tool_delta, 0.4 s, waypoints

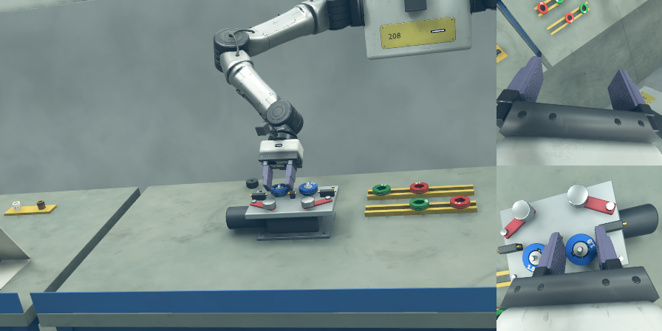R -27 605 1449, -22 67 -71, -96 0 29, 43. L 496 234 1540, -50 86 -9, -56 -25 79, 94. Camera 710, -6 35 93, 99 16 0

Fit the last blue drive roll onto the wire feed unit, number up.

R499500502500500500510 L500500500
